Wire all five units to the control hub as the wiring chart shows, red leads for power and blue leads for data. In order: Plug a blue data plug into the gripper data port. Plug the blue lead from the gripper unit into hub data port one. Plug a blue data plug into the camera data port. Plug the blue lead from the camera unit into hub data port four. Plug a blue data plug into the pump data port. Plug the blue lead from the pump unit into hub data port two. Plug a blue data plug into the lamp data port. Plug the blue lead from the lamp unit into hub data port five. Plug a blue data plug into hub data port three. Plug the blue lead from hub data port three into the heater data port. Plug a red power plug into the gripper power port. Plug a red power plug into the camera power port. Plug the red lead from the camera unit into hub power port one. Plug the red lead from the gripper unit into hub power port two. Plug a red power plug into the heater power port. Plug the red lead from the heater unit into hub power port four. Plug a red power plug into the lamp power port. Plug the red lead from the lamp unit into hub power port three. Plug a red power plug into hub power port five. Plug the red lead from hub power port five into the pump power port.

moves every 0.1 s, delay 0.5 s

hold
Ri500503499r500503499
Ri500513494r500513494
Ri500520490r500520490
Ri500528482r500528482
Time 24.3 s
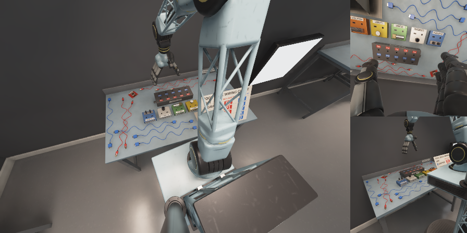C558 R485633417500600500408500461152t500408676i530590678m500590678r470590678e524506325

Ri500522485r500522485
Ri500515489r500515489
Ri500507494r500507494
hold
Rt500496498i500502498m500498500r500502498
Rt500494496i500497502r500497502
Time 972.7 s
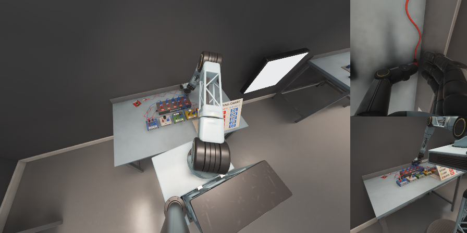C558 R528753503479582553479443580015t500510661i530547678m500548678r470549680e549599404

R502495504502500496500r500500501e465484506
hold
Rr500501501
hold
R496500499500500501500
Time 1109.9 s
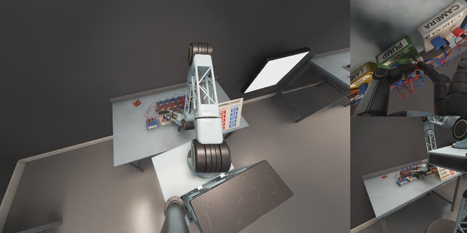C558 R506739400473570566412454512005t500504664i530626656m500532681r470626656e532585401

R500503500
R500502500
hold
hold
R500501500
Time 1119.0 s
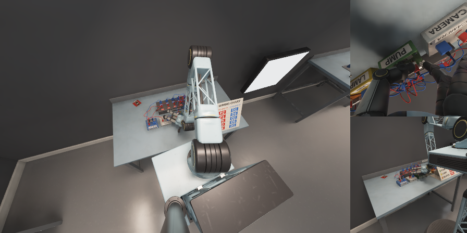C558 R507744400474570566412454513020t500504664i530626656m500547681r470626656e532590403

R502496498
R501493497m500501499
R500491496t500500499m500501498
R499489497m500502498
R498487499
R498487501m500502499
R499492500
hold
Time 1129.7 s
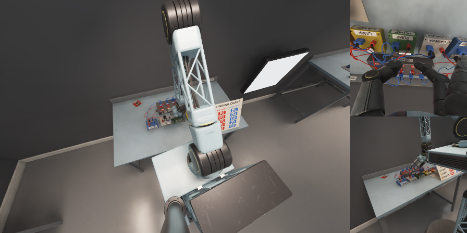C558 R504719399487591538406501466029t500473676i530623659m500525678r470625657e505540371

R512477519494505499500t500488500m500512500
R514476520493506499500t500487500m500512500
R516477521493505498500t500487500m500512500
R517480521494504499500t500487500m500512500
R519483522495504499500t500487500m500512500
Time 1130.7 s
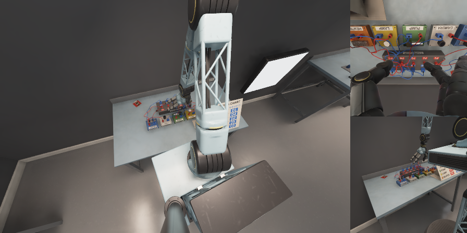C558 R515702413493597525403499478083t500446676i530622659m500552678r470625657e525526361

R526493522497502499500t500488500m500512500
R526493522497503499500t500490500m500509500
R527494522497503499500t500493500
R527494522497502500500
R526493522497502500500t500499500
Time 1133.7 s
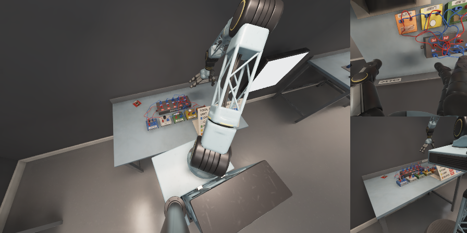C558 R566687455501600504400501494140t500417676i530622659m500580678r470625657e564538369

hold
hold
hold
hold
hold
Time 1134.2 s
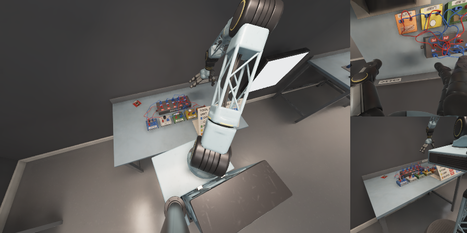C558 R566687455501600504400501494140t500417676i530622659m500580678r470625657e564538369

done
